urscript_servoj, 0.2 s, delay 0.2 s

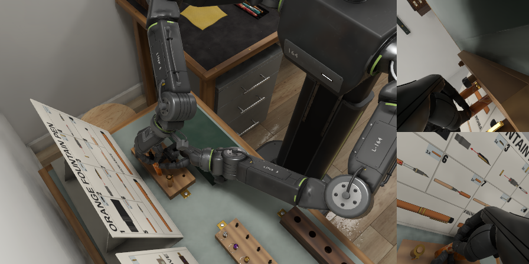R joints 104 23 -123 93 70 -67 105, 574 -107 109, -11 6 -99, 88 -46 -12, 1, tips 16 34 103, 19 44 104, 4 51 106, -9 36 47, -18 35 43. L joints 57 21 -95 90 -53 -24 30, 556 -103 68, 96 -26 -14, 26 97 0, 0, tips 13 -35 103, 14 -47 105, 6 -36 57, -9 -35 50, -18 -34 46. Torso joints 745. Base. Camera 791 344 917, -37 -45 -81, -78 63 0
servoj([1.8223, 0.3982, -2.1385, 1.6252, 1.2302, -1.1740, 1.8370]) # right
rq_move(252) # right
set_thumb([0.016, 0.034, 0.103]) # right
set_index([0.019, 0.044, 0.104]) # right
set_middle([0.004, 0.051, 0.106]) # right
set_ring([-0.009, 0.036, 0.047]) # right
set_little([-0.018, 0.035, 0.043]) # right
servoj([0.9956, 0.3723, -1.6647, 1.5739, -0.9236, -0.4219, 0.5317]) # left
rq_move(255) # left
set_thumb([0.013, -0.035, 0.103]) # left
set_index([0.014, -0.047, 0.105]) # left
set_middle([0.006, -0.036, 0.057]) # left
set_ring([-0.009, -0.035, 0.050]) # left
set_little([-0.018, -0.034, 0.046]) # left
set_torso([0.745])
set_base([0.000, 0.000, 0.0000])

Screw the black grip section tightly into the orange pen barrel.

servoj([1.8204, 0.3981, -2.1386, 1.6219, 1.2326, -1.1716, 1.8306]) # right
rq_move(221) # right
set_thumb([0.015, 0.027, 0.104]) # right
set_index([0.019, 0.051, 0.104]) # right
set_middle([0.004, 0.056, 0.105]) # right
set_little([-0.018, 0.034, 0.043]) # right
servoj([0.9958, 0.3688, -1.6578, 1.5575, -0.9305, -0.4157, 0.5396]) # left
set_thumb([0.014, -0.037, 0.102]) # left
set_index([0.015, -0.041, 0.103]) # left
set_ring([-0.009, -0.035, 0.051]) # left
set_base([0.000, 0.000, 0.0002])
